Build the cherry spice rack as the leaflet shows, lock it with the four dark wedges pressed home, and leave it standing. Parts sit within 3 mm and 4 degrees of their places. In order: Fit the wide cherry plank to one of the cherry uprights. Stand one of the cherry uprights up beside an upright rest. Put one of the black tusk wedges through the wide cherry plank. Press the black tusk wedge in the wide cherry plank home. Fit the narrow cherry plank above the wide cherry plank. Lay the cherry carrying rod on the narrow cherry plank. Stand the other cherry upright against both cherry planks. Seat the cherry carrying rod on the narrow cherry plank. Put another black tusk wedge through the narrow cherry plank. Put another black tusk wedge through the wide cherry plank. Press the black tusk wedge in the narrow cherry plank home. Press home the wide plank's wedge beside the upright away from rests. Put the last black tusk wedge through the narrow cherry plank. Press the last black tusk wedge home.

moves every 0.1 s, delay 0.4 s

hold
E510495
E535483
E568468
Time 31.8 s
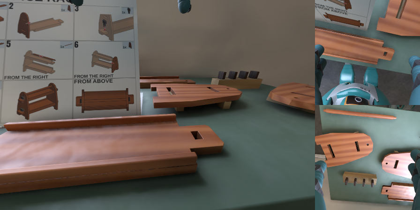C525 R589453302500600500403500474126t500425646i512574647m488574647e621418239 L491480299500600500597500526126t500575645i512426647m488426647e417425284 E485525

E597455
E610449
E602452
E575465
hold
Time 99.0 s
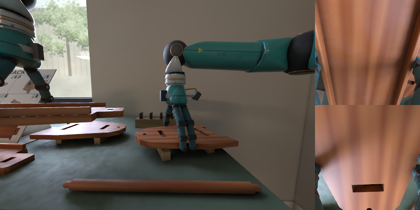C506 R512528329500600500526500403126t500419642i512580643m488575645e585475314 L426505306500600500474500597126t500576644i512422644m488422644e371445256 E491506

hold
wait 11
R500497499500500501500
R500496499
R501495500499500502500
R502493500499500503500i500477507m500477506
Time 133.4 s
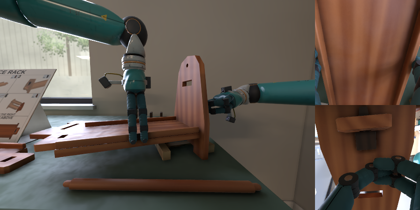C506 R532509334406520474526498404000t500527627i512516623m488514622e620495282 L484520321501600502474498597126t500576645i512422644m488422645e413451295 E491506

Ri500506503m500507503
Rt500495502i500507503m500507504
Ri500507503m500507503
Rt500495502i500507503m500507503
Rm500507503
hold
Rt500495502
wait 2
Rt500492506i500509505m500508505
Rt500478517i500519515m500519516
Rt500438528i500538523m500539524
Rt500417524i500553520m500555521
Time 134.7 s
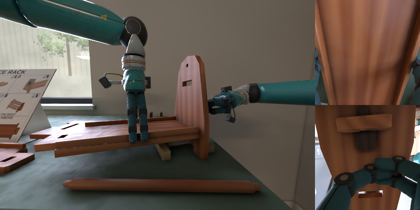C506 R532509334406520474526498404000t500525624i512516624m488514623e620495282 L484520321501600502474498597126t500576645i512422644m488422645e413451295 E491506

Rt500419509i500545508m500548508
Rt500449494m500526499
hold
hold
hold
R500500500500500501500t500504499i500495500m500495500
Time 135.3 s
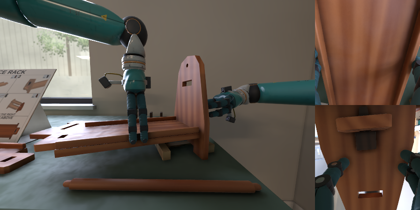C506 R532509334406520474526498404110t500441651i512569648m488568648e620495282 L484520321501600502474498597126t500576645i512422644m488422645e413451295 E491506

hold
R499500500500500502500t500505500m500495500
R498500500500500503500t500504500i500496500m500496500
R498500500499500504500t500504500i500496500m500495500
R498500500499500504500t500503500i500496500m500496500
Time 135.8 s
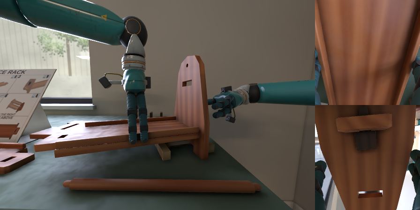C506 R532509334405519474526498404123t500429646i512569647m488569647e620496282 L484520321501600502474498597126t500576645i512422644m488422645e413451295 E491506

R497500500499500504500t500503500i500496500m500496500
R497500501499500505500t500503500i500496500m500496500
R497500501499500505500t500503500i500496500m500496500
R496499501499500505500t500503500i500496500m500496500
R496499500499500505500t500503500i500496500m500496500
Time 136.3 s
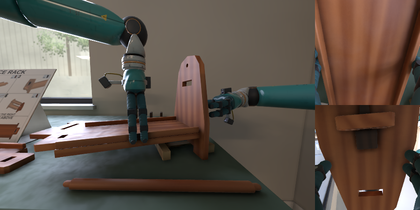C506 R531509334404512473527499404111t500434646i512563647m488563647e619499282 L484520321501600502474498597126t500576645i512422644m488422645e413451295 E491506

R497500500500500504500t500503500i500496500m500496500
R498500501500500503500t500503500i500496500m500496500
R498499501499500503500t500503500i500496500m500496500
Rt500503500i500496500m500496500
R500500500500500501500t500504500i500496500m500495500
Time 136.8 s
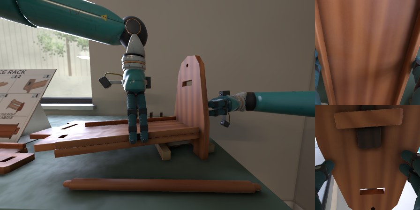C506 R529508334404504473527499404101t500439646i512558647m488558647e617503282 L484520321501600502474498597126t500576645i512422644m488422645e413451295 E491506

Rt500504500i500496500m500495500
Rt500504500i500496500m500495500
Rt500504500i500496500m500495500
Ri500496500m500495500
Rt500504500i500495500m500495500
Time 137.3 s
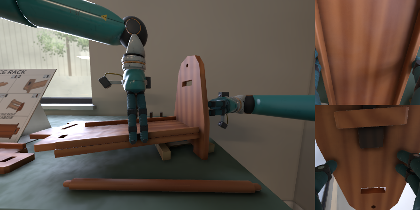C506 R528508335404500473527500404089t500445646i512551647m488551647e616505283 L484520321501600502474498597126t500576645i512422644m488422645e413451295 E491506

Rt500504500i500495500m500495500
Rt500504500i500495500m500495500
Rt500504500i500495500m500495500
Rt500504500i500495500m500495500
Rt500504500i500495500m500495500
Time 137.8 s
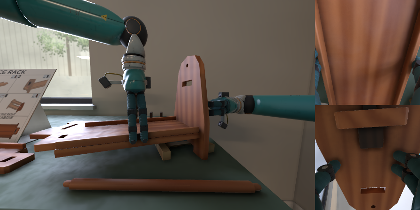C506 R528508335404500473527500404078t500449646i512546647m488544647e616505283 L484520321501600502474498597126t500576645i512422644m488422645e413451295 E491506

Rt500504500i500495500m500495500
Rt500504500i500495500m500495500
Rt500505500i500495500m500495500
Rt500505500i500495500m500495500
Rt500505500i500495500m500495500
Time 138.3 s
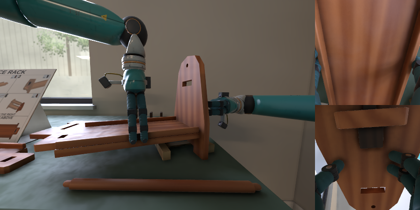C506 R528508335404500473527500404065t500455646i512539647m488537647e616505283 L484520321501600502474498597126t500576645i512422644m488422645e413451295 E491506

Rt500505500i500495500m500495500
Rt500505500i500495500m500495500
Rt500505500i500494500m500495500
Rt500505500i500494500m500495500
Rt500506500i500494500m500495500
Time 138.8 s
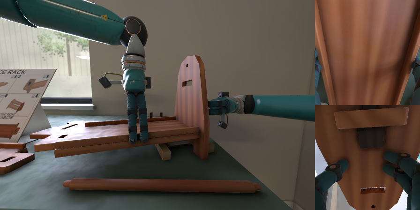C506 R528508335404500473527500404052t500462646i512532647m488530647e616504283 L484520321501600502474498597126t500576645i512422644m488422645e413451295 E491506

Rt500506500i500494500m500495500
Rt500506500i500494500m500495500
Rt500506500i500494500m500495500
Rt500506500i500494500m500495500
Rt500506500i500494500m500495500
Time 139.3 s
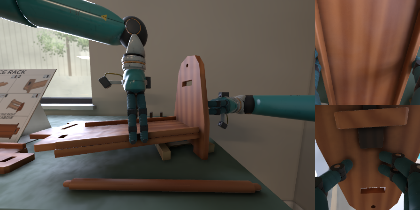C506 R528508335404500473527500404036t500470646i512524647m488523647e616504283 L484520321501600502474498597126t500576645i512422644m488422645e413451295 E491506

Rt500506500i500494500m500495500
Rt500506500i500494500m500495500
Rt500506500i500494500m500494500
Rt500506500i500494500m500494500
Rt500506500i500494500m500494500
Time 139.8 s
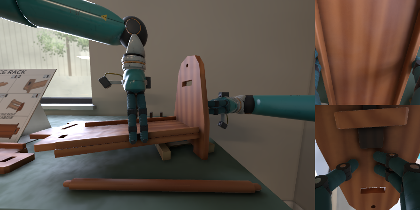C506 R528508335404500473527500404019t500479646i512515647m488516647e616505283 L484520321501600502474498597126t500576645i512422644m488422645e413451295 E491506

Rt500506500i500495500m500494500
Rt500506500
R499500500t500506500
R498500499t500506498i500495498m500495498
R497501500t500512494i500490495m500490495
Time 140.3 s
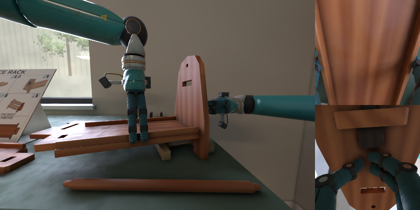C506 R528508335404500473527500404001t500489646i512506647m488507647e616505283 L484520321501600502474498597126t500576645i512422644m488422645e413451295 E491506

R498502500t500513493i500489495m500489495
R499503500t500518489i500485492m500485492
R500503500t500519489i500485492m500485492
R500504500t500518489 Lt500471507i500513505m500530508
R500504500t500518489i500485492
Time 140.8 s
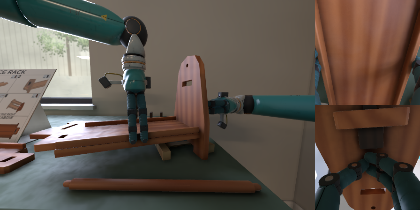C506 R528508335404500473527500404000t500495645i512502646m488502646e616505283 L484520321501600502474498597126t500576645i512422644m488422645e413451295 E491506

R500504500i500486492
R500504500
R500504499
R500505499i500486492m500485492
Rt500518489
